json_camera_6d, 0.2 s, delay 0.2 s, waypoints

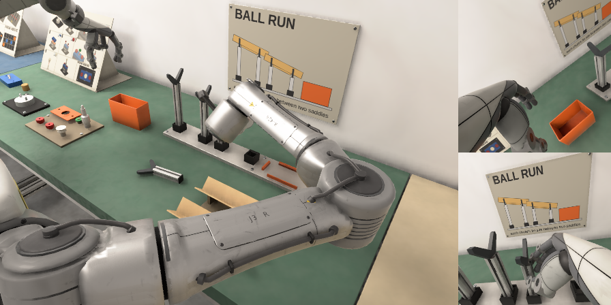R -13 -82 950, -41 22 89, 78 -43 46, 15, tips 16 34 133, 28 67 135, 7 64 134, -11 47 60. L -393 -292 1039, -2 81 58, -59 46 -66, 69, tips 12 -8 134, 25 -94 135, 7 -94 135, -11 -44 71. Base. Camera 1387, 1 -81 -58
{"right": {"position": [-0.013, -0.082, 0.950], "rotation": [-0.480, -0.877, -0.002, 0.777, -0.426, 0.464], "gripper": 0.015, "thumb": [0.016, 0.034, 0.133], "index": [0.028, 0.067, 0.135], "middle": [0.007, 0.064, 0.134], "ring": [-0.011, 0.047, 0.060]}, "left": {"position": [-0.393, -0.292, 1.039], "rotation": [0.808, 0.356, -0.470, -0.589, 0.459, -0.664], "gripper": 0.069, "thumb": [0.012, -0.008, 0.134], "index": [0.025, -0.094, 0.135], "middle": [0.007, -0.094, 0.135], "ring": [-0.011, -0.044, 0.071]}, "base": [0.000, 0.000, 0.000]}

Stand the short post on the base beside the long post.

{"right": {"position": [0.002, -0.084, 0.936], "rotation": [-0.482, -0.876, -0.001, 0.776, -0.428, 0.464], "gripper": 0.031, "thumb": [0.014, 0.025, 0.133], "index": [0.027, 0.077, 0.135], "middle": [0.007, 0.075, 0.135], "ring": [-0.011, 0.046, 0.065]}, "left": {"position": [-0.392, -0.292, 1.039], "rotation": [0.808, 0.357, -0.469, -0.589, 0.460, -0.664], "gripper": 0.069, "thumb": [0.012, -0.008, 0.134], "index": [0.025, -0.094, 0.135], "middle": [0.007, -0.094, 0.135], "ring": [-0.011, -0.044, 0.071]}, "base": [0.000, -0.001, 0.000]}
